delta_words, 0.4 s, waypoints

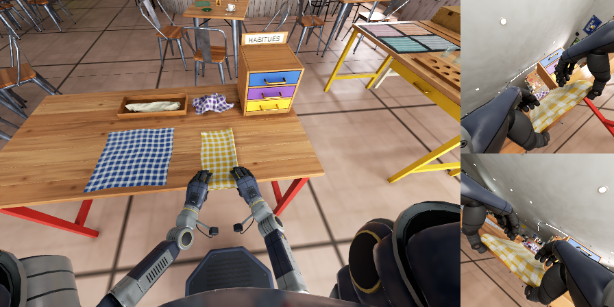R 23 661 335, -34 64 69, -28 -77 58, 57, tips 15 12 124, 21 83 125, 4 85 125, -13 83 122, -27 85 110. L -92 661 321, 19 64 74, -16 76 -62, 56, tips 15 -12 124, 21 -83 125, 4 -84 125, -13 -85 122, -27 -83 111. Base. Head -6 54. Camera 662, 0 81 58, 100 0 0

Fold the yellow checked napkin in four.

R right 3 up 5 near 9 close 10t500505500i500495500m500497500r500496500l500496500 L left 2 up 5 near 5 close 25t500488498i500509500m500505499r500508500l499501498 B500500500
